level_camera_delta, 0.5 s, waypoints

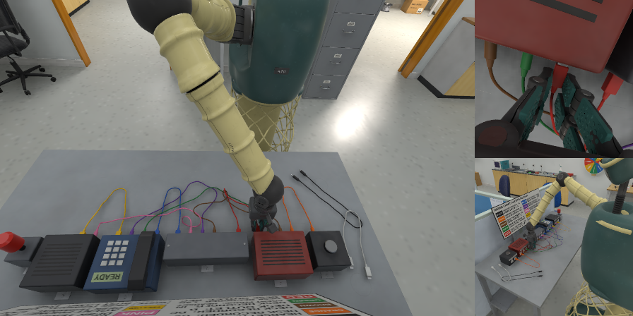R 116 730 310, 0 100 0, -100 0 -4, 15. Base. Camera 1593, 5 77 64, 100 -6 0

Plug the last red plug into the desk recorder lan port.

R500501495500500500485 B500500500
